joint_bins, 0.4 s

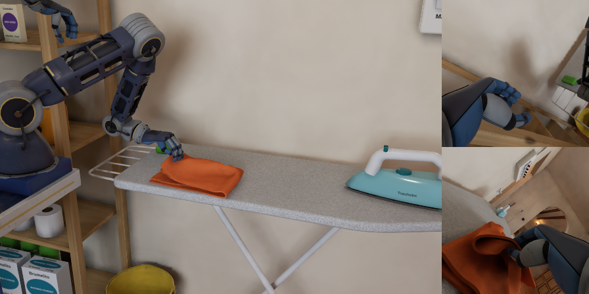R joints 42 62 35 128 68 -102 -7, 549 -388 942, 0 -56 -83, 0 -83 56, 0, tips 15 40 101, 17 54 106, 2 50 106, -11 43 102. L joints -73 -21 -24 126 126 -44 -113, 519 -55 1295, 17 -3 -98, -97 18 -18, 31, tips 12 -18 104, 18 -61 105, 3 -61 105, -11 -61 103. Torso joints 630. Camera -602 -962 1465, 88 32 -36, 35 -94 0

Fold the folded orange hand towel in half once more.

105 138 109 122 134 120 146 0 128 128 128 128 127 127 128 127 128 128 127 128 128 128 128 128 128 128 128 96 128 128 128 128 128 128 128 128 128 128 128 128 128
